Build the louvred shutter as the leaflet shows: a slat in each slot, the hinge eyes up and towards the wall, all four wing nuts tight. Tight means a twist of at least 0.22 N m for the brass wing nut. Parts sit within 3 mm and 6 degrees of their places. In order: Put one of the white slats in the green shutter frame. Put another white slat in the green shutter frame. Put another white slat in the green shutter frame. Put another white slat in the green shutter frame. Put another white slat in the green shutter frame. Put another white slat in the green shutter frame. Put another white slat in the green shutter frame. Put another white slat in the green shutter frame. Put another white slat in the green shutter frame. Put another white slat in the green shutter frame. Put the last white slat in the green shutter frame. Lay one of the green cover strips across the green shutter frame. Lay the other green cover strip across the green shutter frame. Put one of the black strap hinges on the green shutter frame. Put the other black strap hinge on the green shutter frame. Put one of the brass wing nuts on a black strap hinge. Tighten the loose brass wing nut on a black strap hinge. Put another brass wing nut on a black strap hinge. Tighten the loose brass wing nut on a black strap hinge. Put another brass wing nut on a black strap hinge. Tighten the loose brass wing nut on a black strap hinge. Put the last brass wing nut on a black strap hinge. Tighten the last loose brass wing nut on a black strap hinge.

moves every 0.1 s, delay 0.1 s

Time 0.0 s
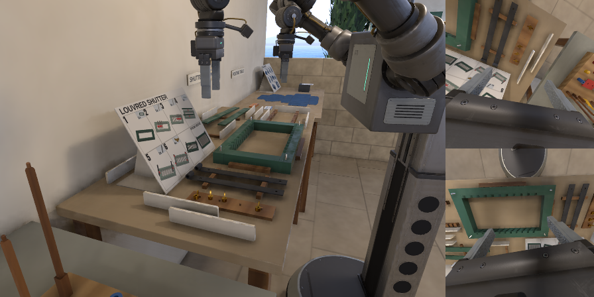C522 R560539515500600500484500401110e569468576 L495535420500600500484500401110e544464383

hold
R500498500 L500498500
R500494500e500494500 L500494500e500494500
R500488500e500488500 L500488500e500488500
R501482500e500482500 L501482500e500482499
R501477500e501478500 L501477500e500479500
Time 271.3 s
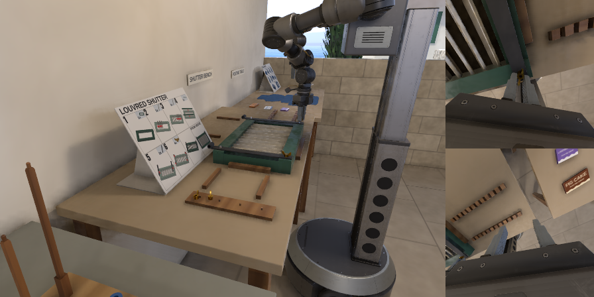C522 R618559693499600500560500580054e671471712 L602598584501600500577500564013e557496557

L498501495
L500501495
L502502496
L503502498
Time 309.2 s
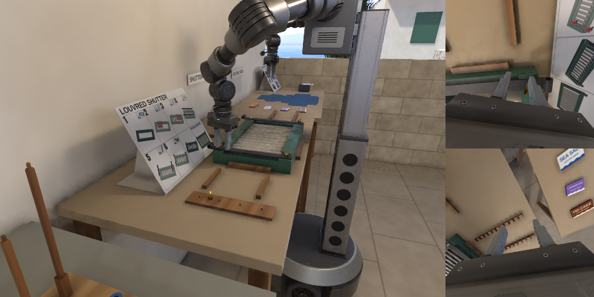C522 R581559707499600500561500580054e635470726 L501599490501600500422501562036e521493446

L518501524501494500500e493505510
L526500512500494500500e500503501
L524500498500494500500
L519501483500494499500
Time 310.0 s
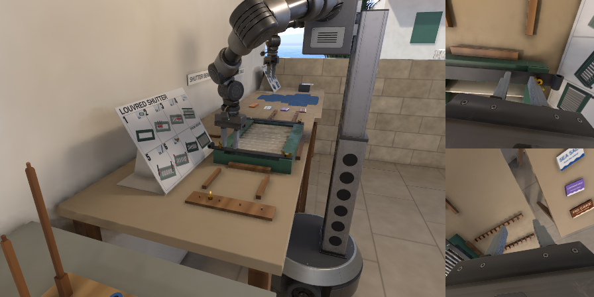C522 R582559707499600500561501580054e635470726 L509599491500600500411500546037e523493444

L480499513500493500500
L490499522500493500500
L501500525500493500500
L510501527501493500500
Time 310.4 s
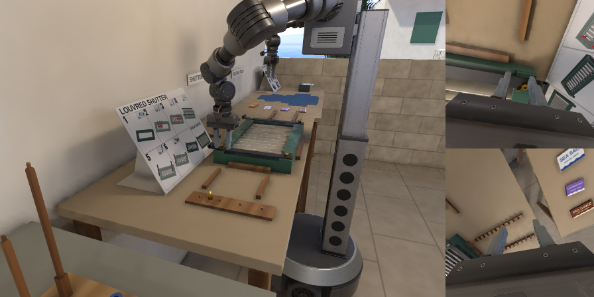C522 R581559707500600500561500580054e635470726 L502600492501600500407501537037e520494447

L518501517500493500500
L523500503500493500500
L520500489500494500500
L511499478500494500500
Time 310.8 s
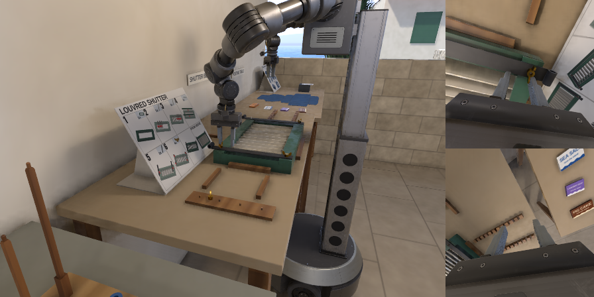C522 R581559707500600500561500580054e635470726 L507600500500600500404500528037e519497450

L499499475500494500500
L486498476499492500500
L480500490499492500500
L477500505499492500500
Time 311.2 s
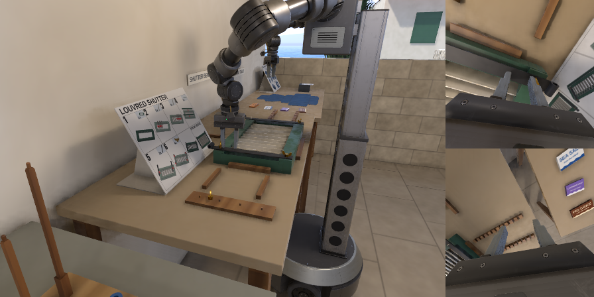C522 R582559707499600500561501580054e635470726 L508599492500600501402500520036e523495444

L483501518500493500500e486503517
L491501527500493501500
L505500528500494501500
L518499521501494500500
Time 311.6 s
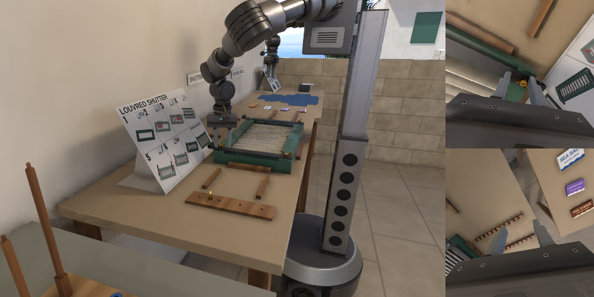C522 R581559707500600500561500580054e635470726 L502600496500600500400501509037e519495449

L523499506501494500500
L521500491501493500500
L514500480500493500500
L506501473500493499500
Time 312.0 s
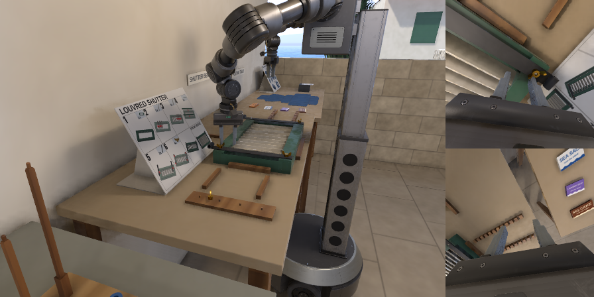C522 R581559707500600500561500580054e635470726 L508599501499600500400499500037e519497450

L493501476500493499500
L481501485500493500500
L477501502500493500500
L481501516499493500500
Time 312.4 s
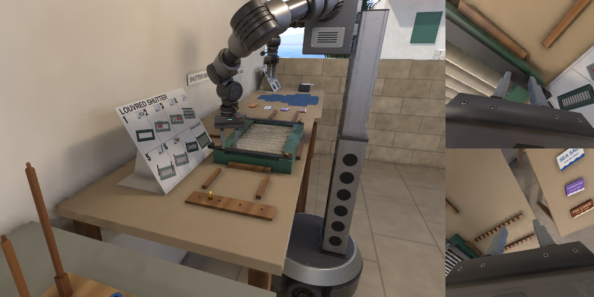C522 R582559707499600500561500580054e635470726 L507600493500600501400500491036e523495445

L488500520499495500500
L494500514500497501500
hold
hold
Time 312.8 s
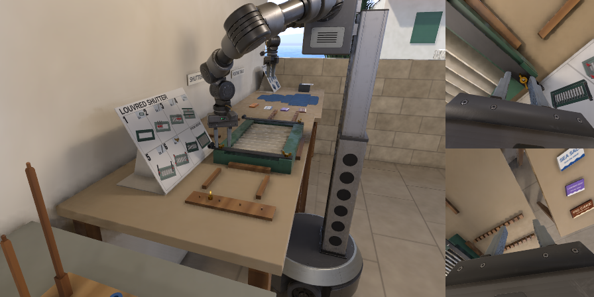C522 R581559707500600500561500580054e635470726 L502600498500600500401500483037e519497450

hold
hold
hold
L498501498
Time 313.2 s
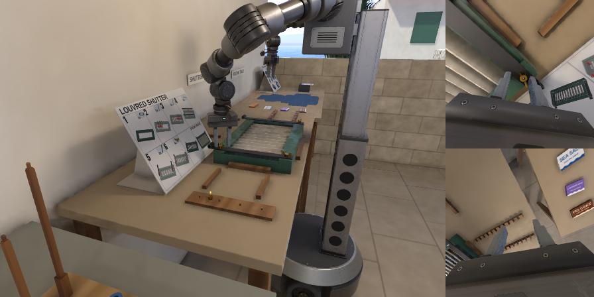C522 R581559707499600500561500580054e635470726 L502600498500600500401500483037e519497450

L495502496500500499463
L495502496
L497501498500500500500
hold
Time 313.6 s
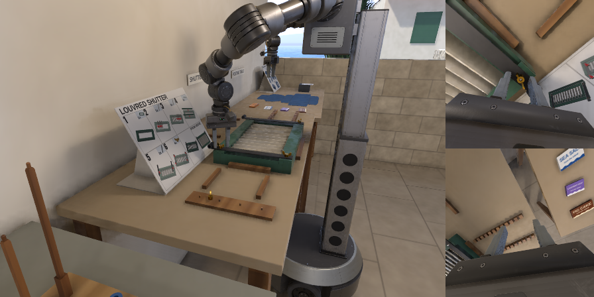C522 R581559707499600500561500580054e635470726 L500601497501600500401501483033e519497450

hold
hold
L500500500500503500500
L500500500500520500500e497496501
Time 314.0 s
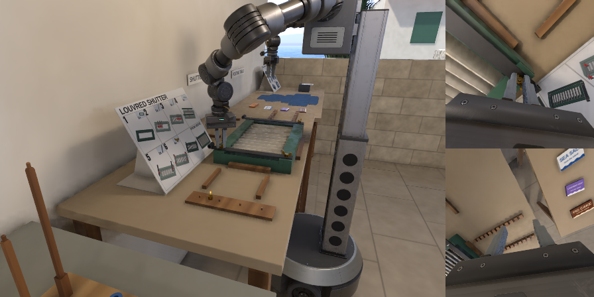C522 R581559707499600500561500580054e635470726 L500601497500600500401500483013e519497450

L500500500500538500500
L500500500500548500500
L500500500500550500500
L500500501500550500500
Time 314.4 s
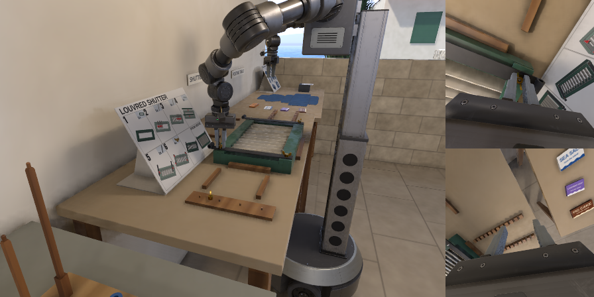C522 R581559707499600500561500580054e635471726 L500601497500600500403500526013e518496450

L500500501500550500500e496494503
L500500501500550500500
L500500500500547500500
L500500500500531500500
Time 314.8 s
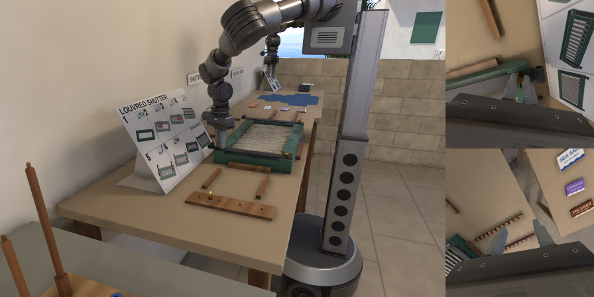C522 R581559707499600500561500580054e635470726 L500601497500600500442500582013e516494451

hold
L500500500500503500500
hold
hold
L500500500501516500500
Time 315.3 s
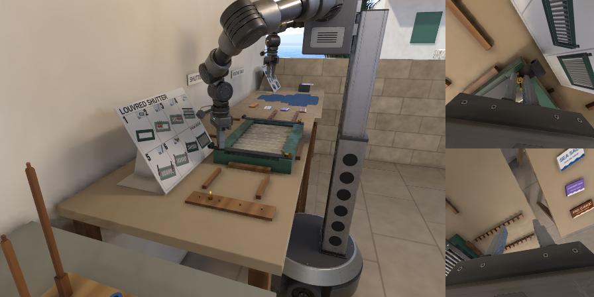C522 R581559707499600500561500580054e635470726 L500601497500600500466500594013e516494451

L500500500501529500500
L500500500500525500500
hold
hold
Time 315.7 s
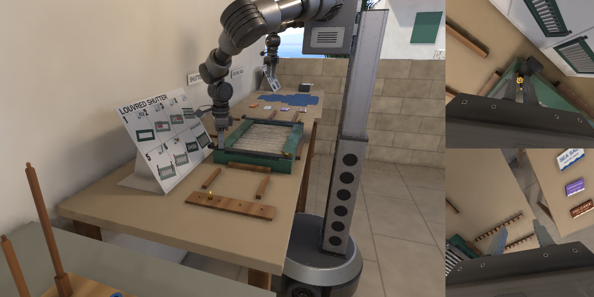C522 R581559707499600500561500580054e635470726 L500601497500600500491500600013e516493451

hold
L500500500500501500515
L500500500500501500512
hold
hold
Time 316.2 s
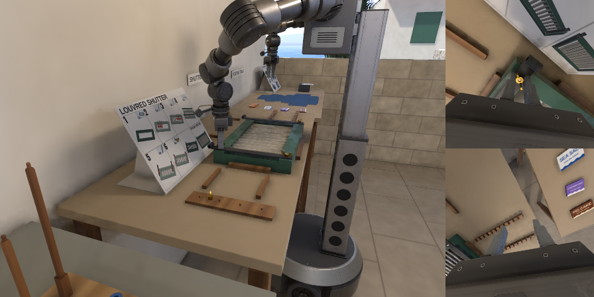C522 R581559707499600500561500580054e635470726 L500601497500600500493500600024e516493451

hold
hold
L500492500
L500480499
L498475491500495500500
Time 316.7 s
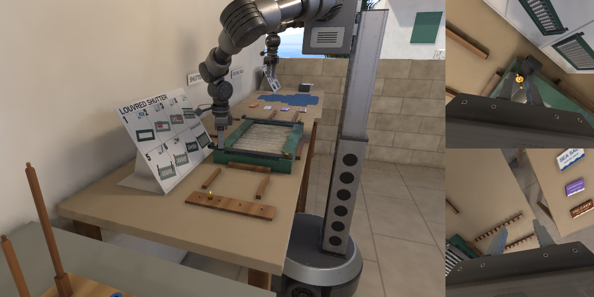C522 R581559707500600500561500580054e635470726 L500599497500600500494500600025e516493451

L496482477500488500500
L495490466500482500500
L496497461500480500500
L496500460500480499500
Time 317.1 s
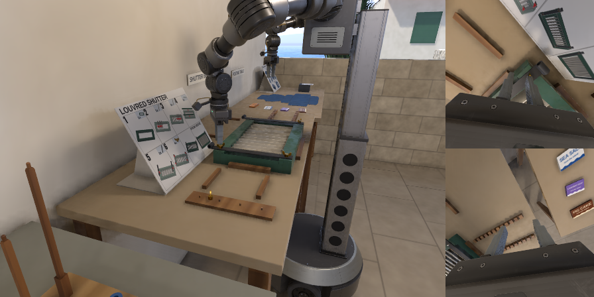C522 R581559707499600500561500580054e635470726 L498592488500600500477500597025e521488444

L496502458500479500500e517491482
L495502459500479500500
L494501460500480500500
L494501460500480500500
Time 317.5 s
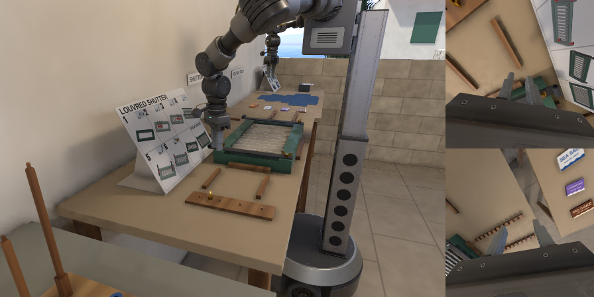C522 R581559707499600500561500580054e635471726 L497593471500600500449500586025e528485437

L496502459500479500500
L496503459500479500500
L496504459499480500500
L496504460499480500500
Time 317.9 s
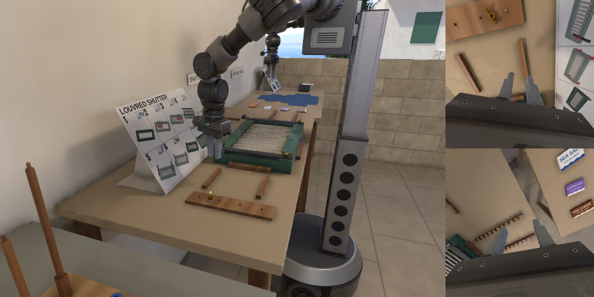C522 R581559707499600500561500580054e635471726 L495594454500600501427500568025e534483432

L496502458500479500500
L497502458500479500500
L497503459500480501500
L496503461499481500500
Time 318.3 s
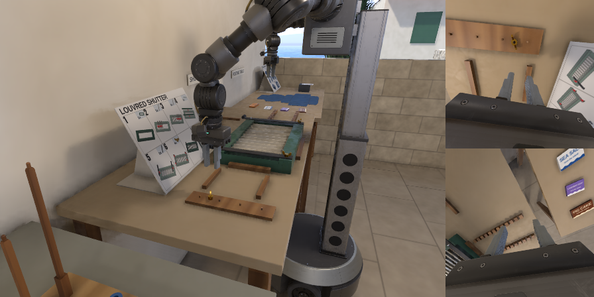C522 R581559707499600500561500580054e635471726 L494595438501600501410500545025e537483430

L496502464499482500500
L496501473500485500500
L498500481500489500500
L499499489500494500500
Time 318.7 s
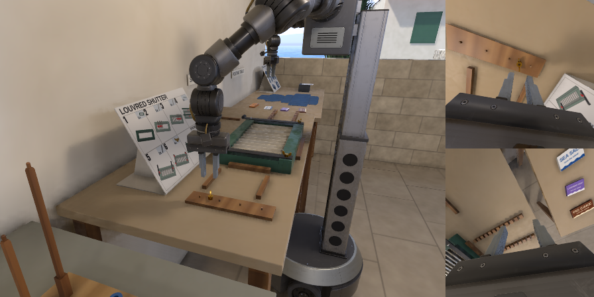C522 R581559707499600500561500580054e635471726 L492596425500600501403500523025e538484430

hold
hold
hold
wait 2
L501504500499496500500
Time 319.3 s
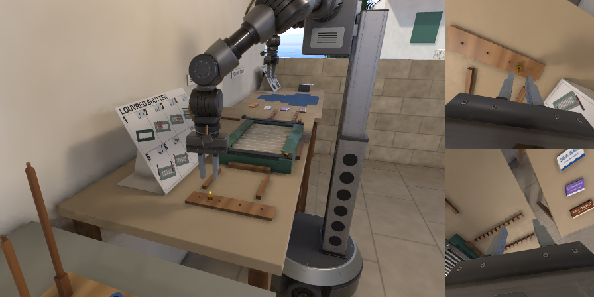C522 R581559707499600500561500580054e635471726 L492596423500600501402500519025e538484430

L501510500499491500500
L502519501500487500500
L502525502500486501500
L501530502500489500500
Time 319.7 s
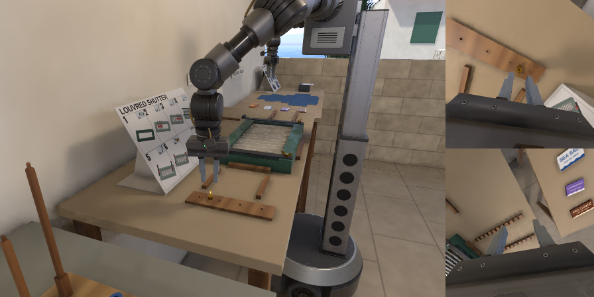C522 R581559707499600500561500580054e635471726 L493600423500600500400500509025e536487431

L500530501500494500500e489520513
L500524501e490515512
L500515501
hold
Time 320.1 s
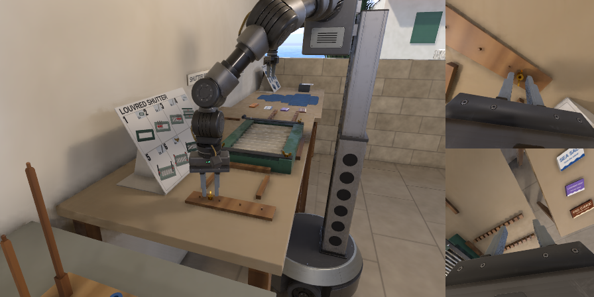C522 R581559707499600500561500580054e635470726 L493611424501600500400501498025e533494435

hold
L500500500
hold
L500500500500500500475
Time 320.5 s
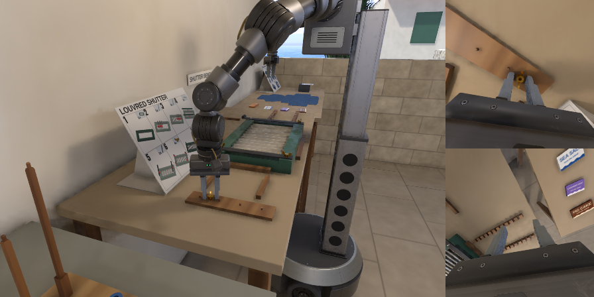C522 R581559707499600500561500580054e635470726 L493613424500600500400500498025e532495436

hold
hold
hold
hold
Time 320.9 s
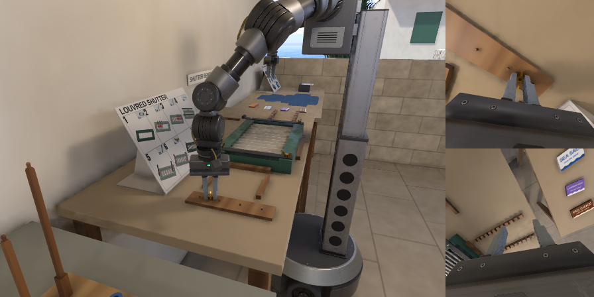C522 R581559707500600500561500580054e635470726 L493613424500600500400500498014e532495436

hold
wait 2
L501488502
L502476507
L507472522
